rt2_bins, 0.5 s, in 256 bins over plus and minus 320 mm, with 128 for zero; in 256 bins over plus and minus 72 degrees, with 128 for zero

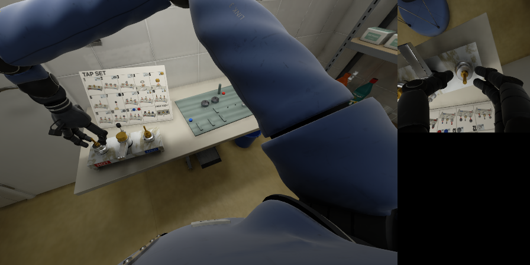R 579 303 129, -1 1 -100, 34 94 1, 46, tips 0 -35 176, 15 34 178, -15 33 178. Base. Camera 131 -22 590, 62 -18 -77, -28 -96 0

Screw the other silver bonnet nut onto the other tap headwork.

0 134 98 150 128 128 131 176 128 128 128 128 128 128 128 128 128 128 128 128
